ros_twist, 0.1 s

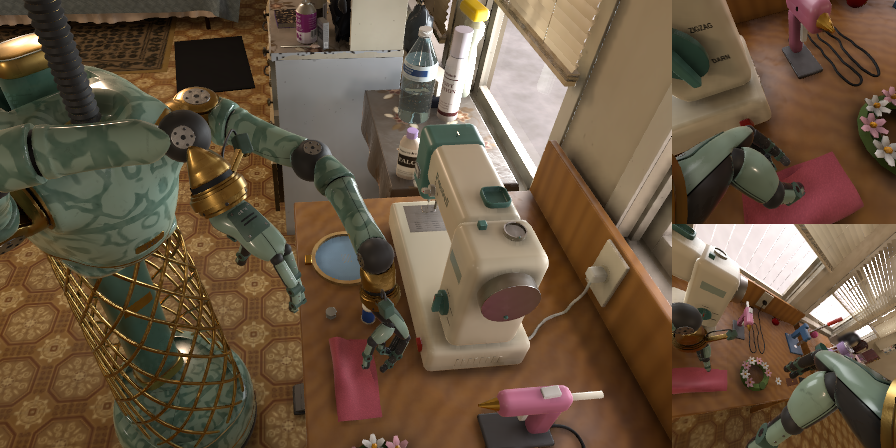R 455 -12 314, 0 0 -100, 100 0 0, 81, tips 13 -10 103, 18 89 104, 3 90 105. L 551 119 39, 1 -66 -75, -50 -65 57, 15, tips 12 -20 104, 13 -58 105, 5 -36 62. Camera 767 -274 808, -44 56 -70, 77 64 2

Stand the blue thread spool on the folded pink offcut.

right_twist: {linear: {x: 0.000, y: 0.000, z: 0.000}, angular: {x: 0.00, y: 0.00, z: 0.00}}
right_gripper: {position: 0.081}
right_thumb: {thumb_x: 0.000, thumb_y: 0.000, thumb_z: 0.000}
right_index: {index_x: 0.000, index_y: 0.000, index_z: 0.000}
right_middle: {middle_x: 0.000, middle_y: 0.000, middle_z: 0.000}
left_twist: {linear: {x: 0.004, y: 0.010, z: 0.098}, angular: {x: 0.00, y: 0.00, z: 0.00}}
left_gripper: {position: 0.014}
left_thumb: {thumb_x: 0.000, thumb_y: 0.000, thumb_z: 0.000}
left_index: {index_x: 0.000, index_y: 0.000, index_z: 0.000}
left_middle: {middle_x: 0.000, middle_y: 0.000, middle_z: 0.000}
